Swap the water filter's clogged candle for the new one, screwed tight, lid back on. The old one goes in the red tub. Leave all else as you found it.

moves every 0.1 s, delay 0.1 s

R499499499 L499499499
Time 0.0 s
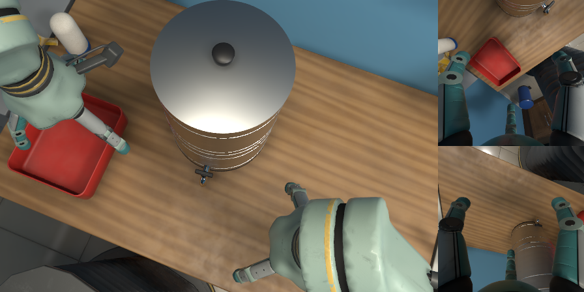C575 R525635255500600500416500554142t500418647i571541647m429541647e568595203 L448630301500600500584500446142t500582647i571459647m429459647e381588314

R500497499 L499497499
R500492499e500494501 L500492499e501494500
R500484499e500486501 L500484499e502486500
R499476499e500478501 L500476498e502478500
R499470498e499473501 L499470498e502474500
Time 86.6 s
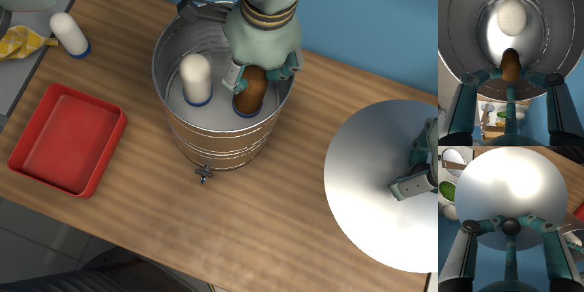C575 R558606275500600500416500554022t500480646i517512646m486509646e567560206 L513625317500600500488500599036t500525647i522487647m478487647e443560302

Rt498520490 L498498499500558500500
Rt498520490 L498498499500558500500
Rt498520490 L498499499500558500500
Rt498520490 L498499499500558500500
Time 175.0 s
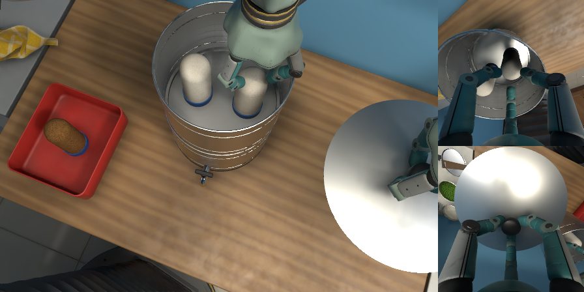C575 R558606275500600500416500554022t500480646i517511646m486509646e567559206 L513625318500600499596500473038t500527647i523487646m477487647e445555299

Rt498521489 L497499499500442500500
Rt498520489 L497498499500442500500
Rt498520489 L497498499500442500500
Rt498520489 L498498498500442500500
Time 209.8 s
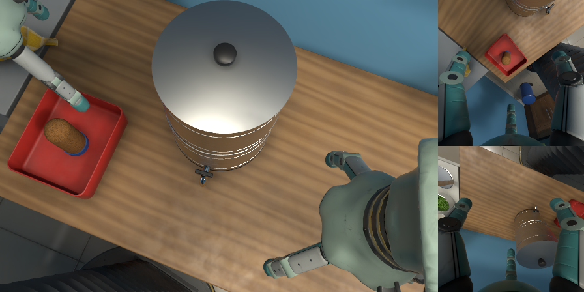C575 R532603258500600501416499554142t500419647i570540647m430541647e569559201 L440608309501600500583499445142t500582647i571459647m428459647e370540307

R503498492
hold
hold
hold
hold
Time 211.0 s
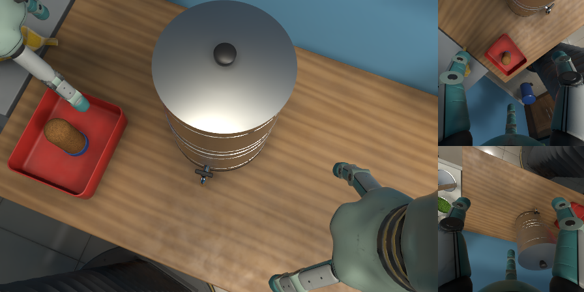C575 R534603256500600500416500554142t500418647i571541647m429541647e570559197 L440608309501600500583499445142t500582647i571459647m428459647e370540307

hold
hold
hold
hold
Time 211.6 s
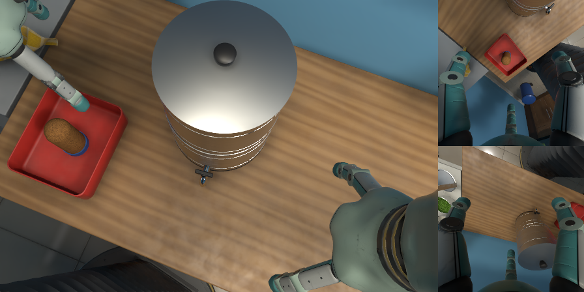C575 R534603256500600500416500554142t500418647i571541647m429541647e570559197 L440608309501600500583499445142t500582647i571459647m428459647e370540307

done
